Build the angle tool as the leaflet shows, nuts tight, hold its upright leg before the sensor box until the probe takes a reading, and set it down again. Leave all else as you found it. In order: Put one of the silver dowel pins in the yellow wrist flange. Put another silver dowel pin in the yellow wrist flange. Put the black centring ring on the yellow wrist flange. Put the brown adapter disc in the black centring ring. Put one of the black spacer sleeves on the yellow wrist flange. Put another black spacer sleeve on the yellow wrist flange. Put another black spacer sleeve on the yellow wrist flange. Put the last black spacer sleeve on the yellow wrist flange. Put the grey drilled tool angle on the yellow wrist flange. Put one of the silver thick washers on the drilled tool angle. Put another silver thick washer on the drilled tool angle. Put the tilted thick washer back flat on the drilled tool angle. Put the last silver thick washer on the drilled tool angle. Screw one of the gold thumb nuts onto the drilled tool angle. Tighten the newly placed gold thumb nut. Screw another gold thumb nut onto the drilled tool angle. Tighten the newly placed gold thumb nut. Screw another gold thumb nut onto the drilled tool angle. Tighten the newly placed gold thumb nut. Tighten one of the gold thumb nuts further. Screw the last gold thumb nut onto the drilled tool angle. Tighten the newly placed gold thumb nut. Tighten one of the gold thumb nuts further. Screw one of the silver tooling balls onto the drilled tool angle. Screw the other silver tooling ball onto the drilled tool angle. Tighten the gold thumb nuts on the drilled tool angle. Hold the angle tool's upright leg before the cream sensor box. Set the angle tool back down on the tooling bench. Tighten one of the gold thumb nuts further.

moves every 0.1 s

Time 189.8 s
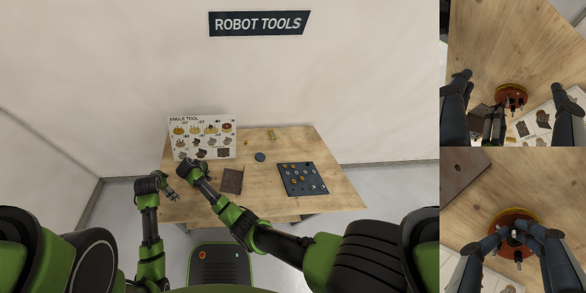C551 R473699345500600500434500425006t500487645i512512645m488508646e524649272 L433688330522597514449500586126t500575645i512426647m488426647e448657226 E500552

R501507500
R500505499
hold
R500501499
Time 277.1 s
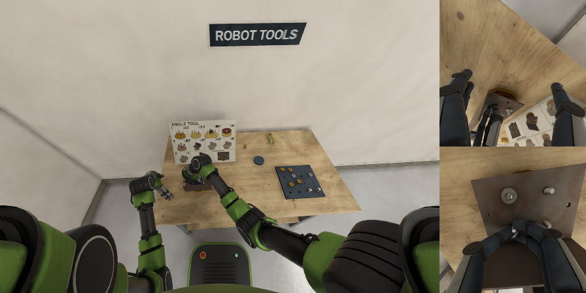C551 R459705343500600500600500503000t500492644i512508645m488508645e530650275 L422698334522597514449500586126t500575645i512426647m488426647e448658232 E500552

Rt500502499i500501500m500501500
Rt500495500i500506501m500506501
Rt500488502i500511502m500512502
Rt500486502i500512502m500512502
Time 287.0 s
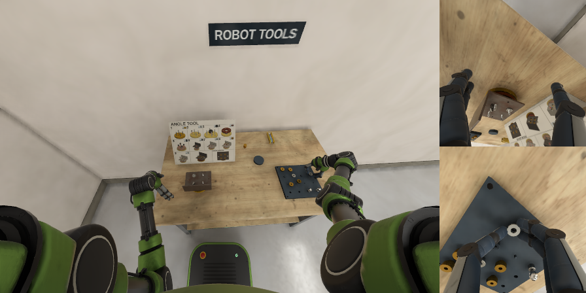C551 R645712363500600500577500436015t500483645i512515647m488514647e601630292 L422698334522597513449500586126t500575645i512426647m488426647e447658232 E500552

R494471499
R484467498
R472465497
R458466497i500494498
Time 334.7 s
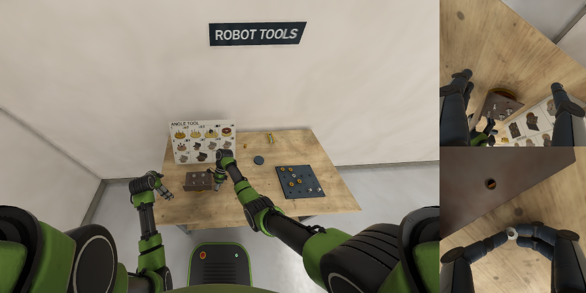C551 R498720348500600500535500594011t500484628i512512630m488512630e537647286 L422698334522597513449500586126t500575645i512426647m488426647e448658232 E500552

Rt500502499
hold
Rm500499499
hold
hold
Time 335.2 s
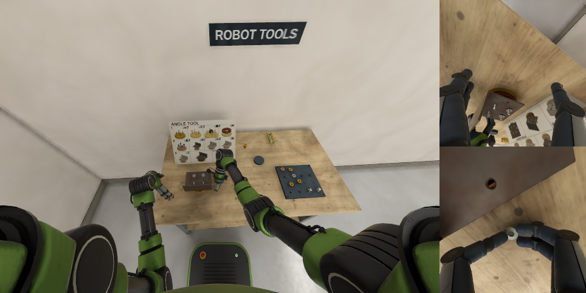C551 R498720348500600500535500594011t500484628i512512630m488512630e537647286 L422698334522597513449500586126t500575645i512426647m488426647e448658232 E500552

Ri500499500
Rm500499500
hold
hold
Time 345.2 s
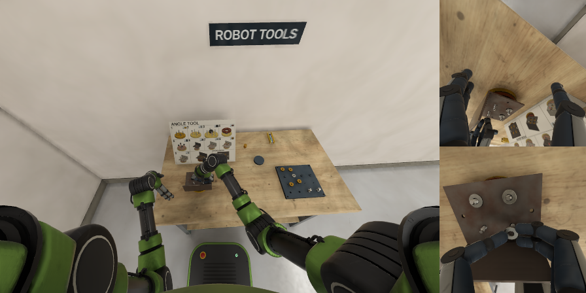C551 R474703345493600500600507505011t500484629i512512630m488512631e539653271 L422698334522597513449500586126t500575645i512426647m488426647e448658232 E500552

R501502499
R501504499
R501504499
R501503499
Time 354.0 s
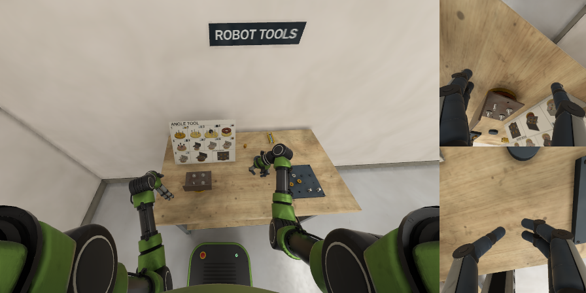C551 R559699356500600500600500491025t500480644i512522646m488521646e559655270 L422698334522597514449500586126t500575645i512426647m488426647e448658232 E500552

R574502504t500510497i500491498m500491498
R574502505500502499500t500501500i500498500m500498500
R573504505t500495502i500502501m500502501
R572504505500502499500
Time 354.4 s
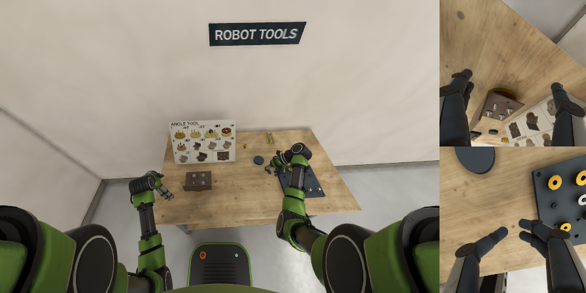C551 R582700358500600500599500490020t500482644i512519646m488518646e567652276 L422698334522597514449500586126t500575645i512426647m488426647e448658232 E500552

R570505504
R566506504500499499500
R561507504500496499500
R552507503500494499500
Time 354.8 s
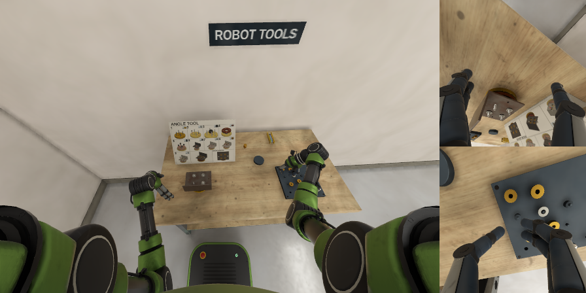C551 R603702359500600500599500490026t500478645i512521646m488521646e577647283 L422698334522597514449500586126t500575645i512426647m488426647e448658232 E500552

R544507502500493499500
R533510501500492499500
R524512501500492500500
R515512500500493500500
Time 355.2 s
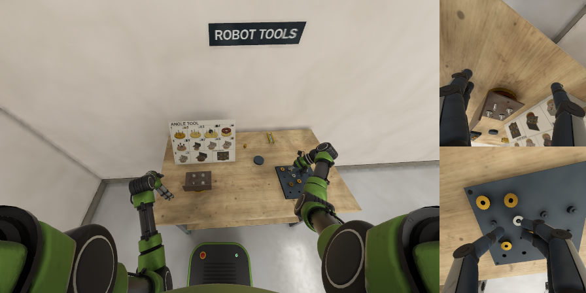C551 R615706360500600500600500498027t500478645i512522646m488521646e585641288 L422698334522597514449500586126t500575645i512426647m488426647e447658232 E500552

R508509500500494500500
R503505499
hold
hold
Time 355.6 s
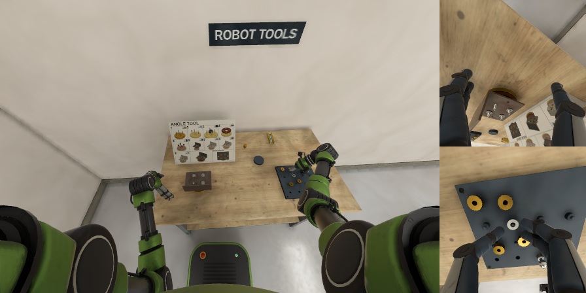C551 R618708360500600500600500503027t500478645i512522646m488521646e587639291 L422698334522597513449500586126t500575645i512426647m488426647e447658231 E500552

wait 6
R498499499
hold
hold
hold
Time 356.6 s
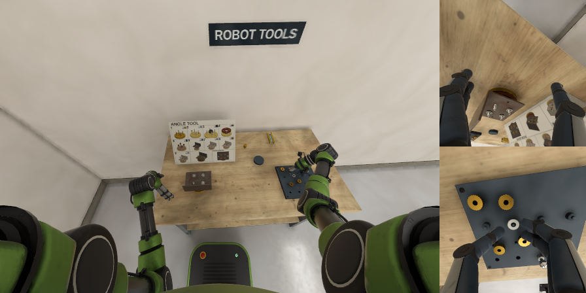C551 R617708360500600500600500503027t500478645i512522646m488521646e586639290 L422698334522597513449500586126t500575645i512426647m488426647e447658232 E500552

hold
R500500499
R500502499500499500500
R500505499500498499500
R499508499
R499510499501497499500
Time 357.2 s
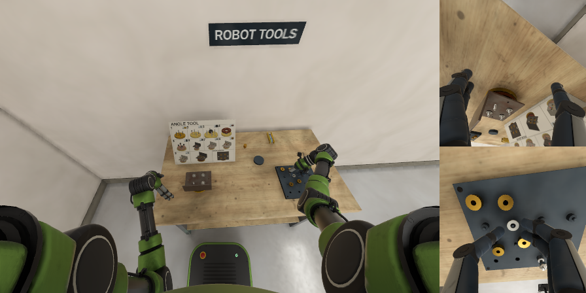C551 R617710360500600500600500505027t500478645i512522646m488521646e587639291 L422698334522597514449500586126t500575645i512426647m488426647e447658232 E500552

R499510499
R499508499
R499506499500499500500
hold
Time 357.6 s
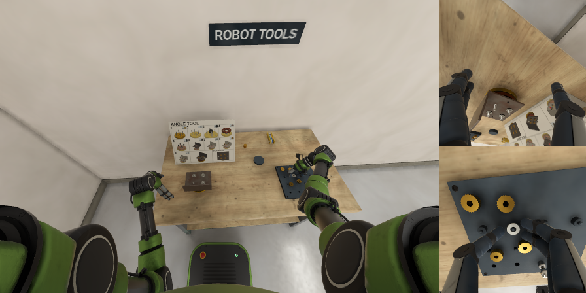C551 R617713360501600500600499507027t500478645i512522646m488521646e587638291 L422698334522597513449500586126t500575645i512426647m488426647e447658232 E500552

hold
hold
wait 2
Rt500505500i500496500m500496500
hold
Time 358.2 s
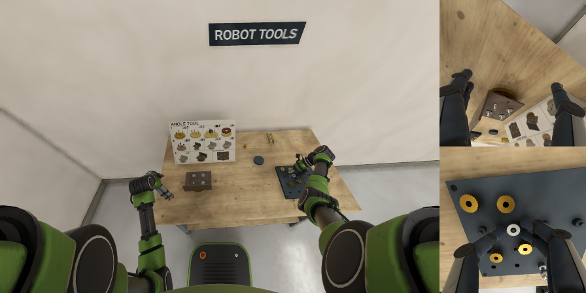C551 R617713360501600500600499507023t500480645i512520646m488519646e587638292 L422698334522597513449500586126t500575645i512426647m488426647e447658231 E500552

Rt500505500i500496500m500496500
Rt500505500i500496500m500496500
Rt500505500i500496500m500496500
Rt500499500i500501500m500496500
Rt500503498i500498499m500499499
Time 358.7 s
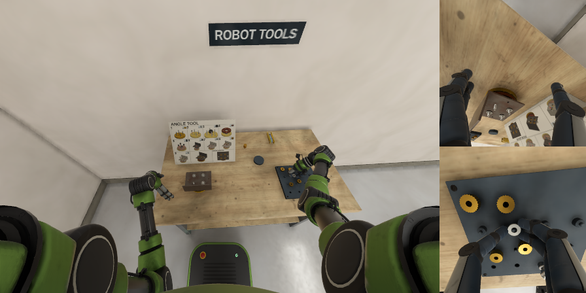C551 R617713360501600500600499507016t500483646i512517647m488516647e587638292 L422698334522597513449500586126t500575645i512426647m488426647e447658232 E500552

Rt500507497i500495498m500497498
Rt500506498i500496499m500499499
Rt500504499
Rm500498500
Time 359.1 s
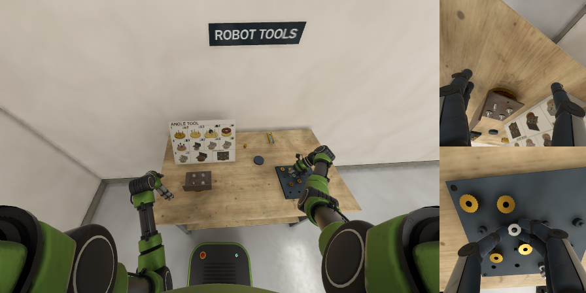C551 R617713360501600500600499507015t500484645i512517646m488516646e587638292 L422698334522597513449500586126t500575645i512426647m488426647e447658232 E500552

hold
Rm500497499
R500494498500501500500
R499488498500503500500i500496499
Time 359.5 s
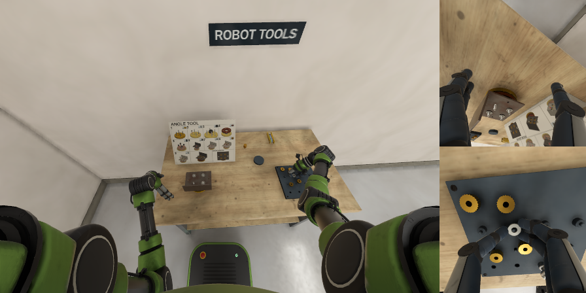C551 R617713360501600500600499507015t500484645i512517646m488515646e587638292 L422698334522597513449500586126t500575645i512426647m488426647e447658232 E500552

R497481499500505500500
R492477499500506500500t500505498
R480475498500508500500i500495498
R468476497500510500500
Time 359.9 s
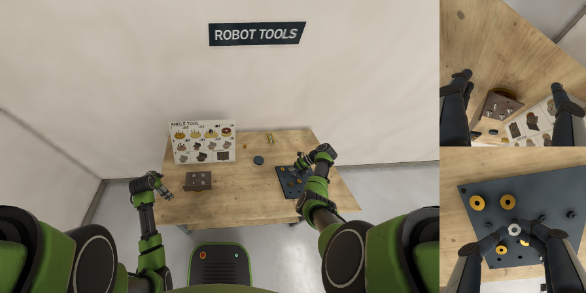C551 R616707360501600500600499501015t500485645i512517647m488515646e585641289 L422698334522597513449500586126t500575645i512426647m488426647e447658231 E500552

R454479496500511500500
R445481496500511500500m500496499
R437485494
R432490492500502501500
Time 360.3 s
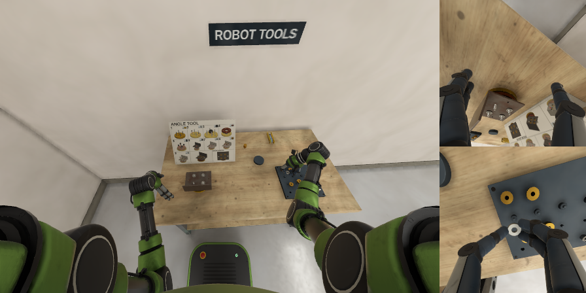C551 R600701359501600500599499490014t500485645i512517646m488515646e575648282 L422698334522597513449500586126t500575645i512426647m488426647e448658232 E500552

R429494491500499501500m500497499
R427497493500497501500
R426498492
R426498491500497501500
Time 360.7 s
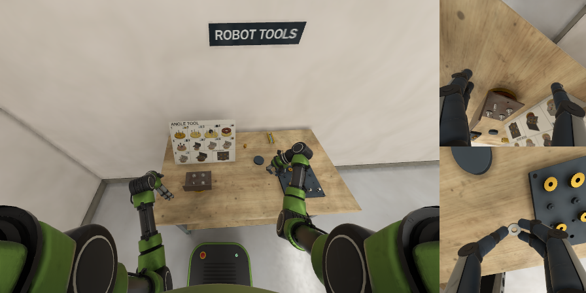C551 R578699357501600500600499491014t500485645i512517646m488515646e565653275 L422698334522597513449500586126t500575645i512426647m488426647e448658232 E500552

R426497490500497501500
R426496490500497501500
R427495490500497501500
R428495491501497500500
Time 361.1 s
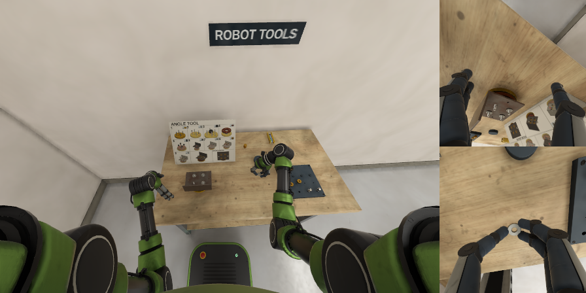C551 R554699354501600500600499494014t500485645i512517646m488515646e558655269 L422698334522597513449500586126t500575645i512426647m488426647e448658232 E500552

R429495492500497501500
R430495493500497501500
R429496493500497501500
R428496493
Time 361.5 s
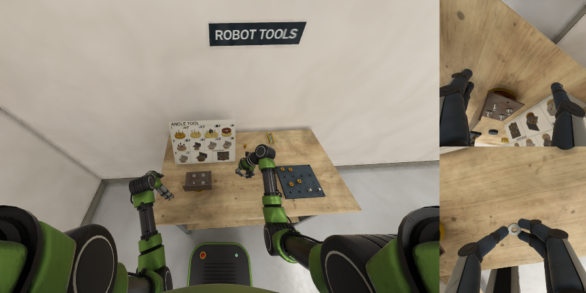C551 R532697352501600500600499498014t500485645i512517646m488515646e553656267 L422698334522597513449500586126t500575645i512426647m488426647e448658232 E500552

R427496492501497501500
R427495492500497501500
R428495492500497501500
R428495493500497501500
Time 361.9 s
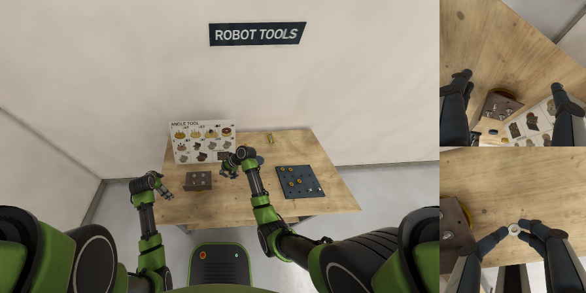C551 R509696350501600500600499501014t500485645i512517646m488515646e548655268 L422698334522597513449500586126t500575645i512426647m488426647e448658232 E500552

R428497492
R429499491500497501500
R432502488
R436503487
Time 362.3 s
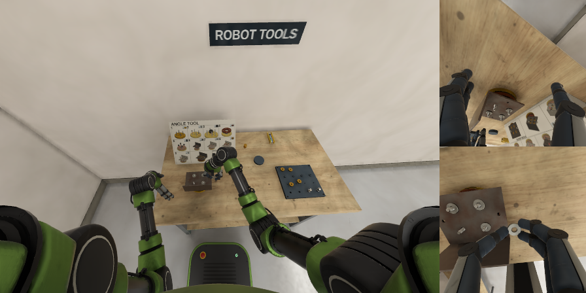C551 R489696348501600500600499503014t500485645i512517646m488515646e541653271 L422698334522597513449500586126t500575645i512426647m488426647e448658232 E500552

R442504487501499501500
R448503489501499501500
R454503492
R460504495
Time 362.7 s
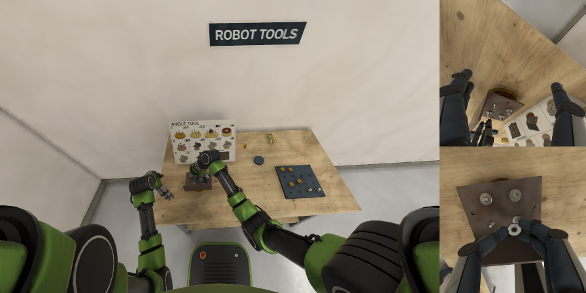C551 R471697344501600500600499505014t500485645i512517646m488515646e534651273 L422698334522597513449500586126t500575645i512426647m488426647e448658232 E500552

R467506497
R474507498
R483507499
R490507499
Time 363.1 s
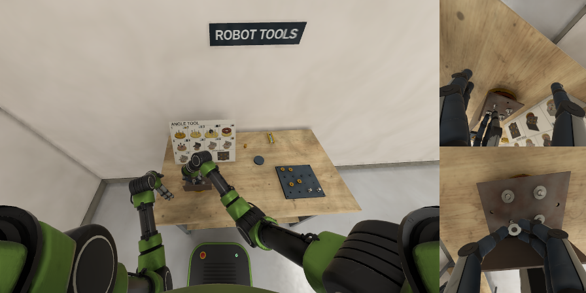C551 R460699344500600500600500505014t500485645i512517646m488515646e530649276 L422698334522597513449500586126t500575645i512426647m488426647e448658232 E500552

R496505499
hold
hold
hold
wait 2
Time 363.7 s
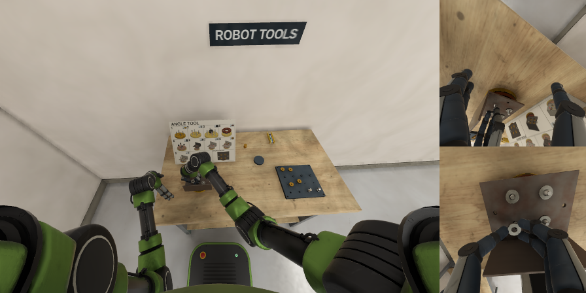C551 R458701344500600500600500505014t500485645i512517646m488515646e529649276 L422698334522597513449500586126t500575645i512426647m488426647e448658232 E500552

hold
hold
hold
R502500499
hold
hold
R502499499
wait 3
R502500498
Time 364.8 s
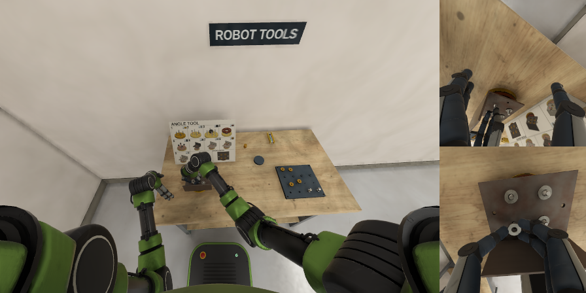C551 R459701344500600500600500505014t500485645i512517646m488515646e529649276 L422698334522597513449500586126t500575645i512426647m488426647e448658232 E500552

R502501497
R503502497
R502503498
hold
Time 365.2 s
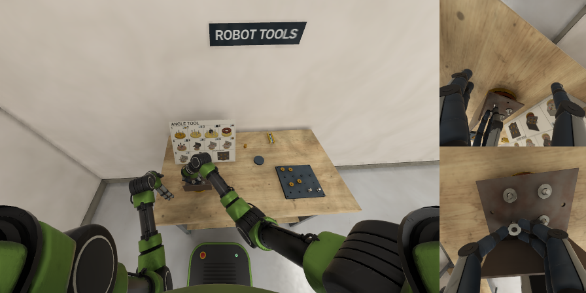C551 R459702343500600500600500505014t500485645i512517646m488515646e530650275 L422698334522597514449500586126t500575645i512426647m488426647e448658232 E500552

hold
R501500499
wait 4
R501500499
hold
R501501499t500504499i500494498m500496498
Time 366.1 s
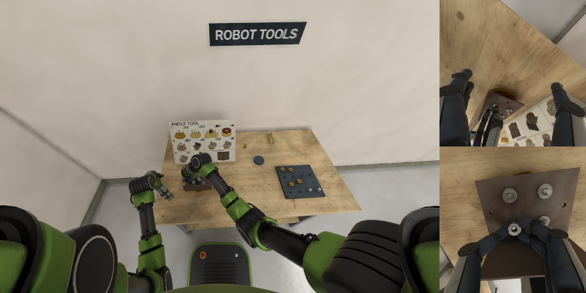C551 R459702343500600500600500505014t500485645i512517646m488515646e530650275 L422698334522597513449500586126t500575645i512426647m488426647e448658232 E500552

R501502499
R501502499
R501502499
hold
